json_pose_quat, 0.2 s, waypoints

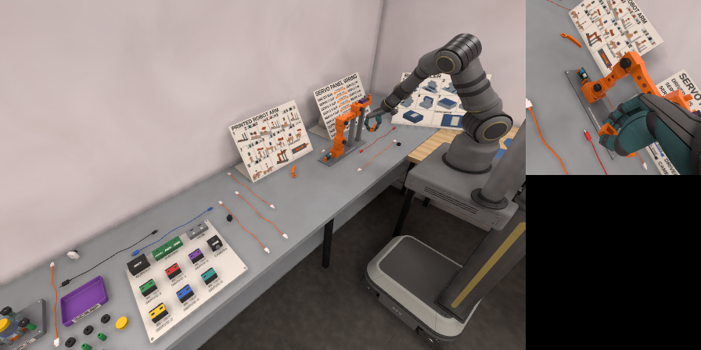R 460 -28 163, -7 -4 -100, 95 30 -8, 11, tips 13 27 104, 19 51 105, 5 51 105. Base. Camera -98 996 785, 66 -42 -62, -61 -79 -11
{"arm": {"position": [0.460, -0.028, 0.163], "rotation": [0.017, -0.588, -0.808, 0.036], "gripper": 0.011, "thumb": [0.013, 0.027, 0.104], "index": [0.019, 0.051, 0.105], "middle": [0.005, 0.051, 0.105]}, "base": [0.000, 0.000, 0.000]}

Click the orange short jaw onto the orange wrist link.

{"arm": {"position": [0.473, -0.073, 0.210], "rotation": [0.019, -0.609, -0.792, 0.040], "gripper": 0.000, "thumb": [0.014, 0.045, 0.097], "index": [0.018, 0.041, 0.102], "middle": [0.004, 0.042, 0.101]}}
